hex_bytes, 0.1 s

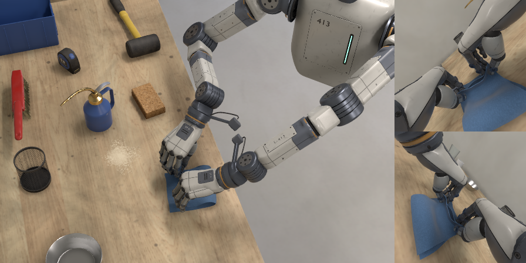R -32 1404 1021, -16 97 -20, -59 -25 -77, 2, tips 16 38 124, 19 56 127, 4 55 126, -13 58 123, -30 59 112. L -14 1407 936, -32 95 -1, 95 32 2, 0, tips 16 -40 124, 21 -56 126, 4 -55 126, -14 -55 123, -30 -57 111. Camera 1436, 1 77 64, 100 -1 0

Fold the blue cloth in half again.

7E28327FA8448107FB64A8007CC7F280E7FC7FB7FD83B7EE8048438008008008007FC7CC7FA84A8007DC8AB80282C7F37F77CB7F17FF8247E98058127FB800800800
